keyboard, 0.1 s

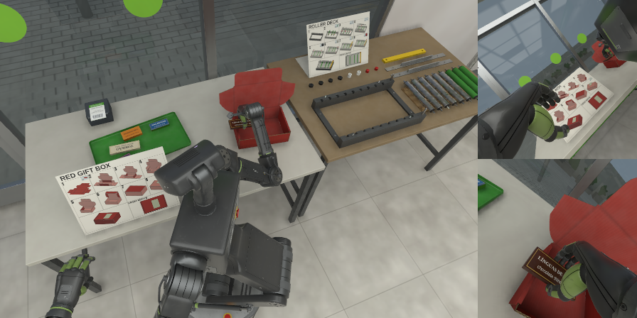R 43 1193 1020, -1 100 2, -26 -2 97, 49, tips 15 14 124, 21 78 125, 4 78 126, -13 77 122, -27 74 109. L -454 1036 258, 2 79 62, -3 62 -79, 51, tips 15 -14 124, 21 -79 125, 4 -80 125, -12 -80 122, -28 -82 109. Base. Camera 1319, 2 83 55, 100 -2 0

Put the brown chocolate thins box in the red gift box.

R> d24 f5 w7 e1 x15
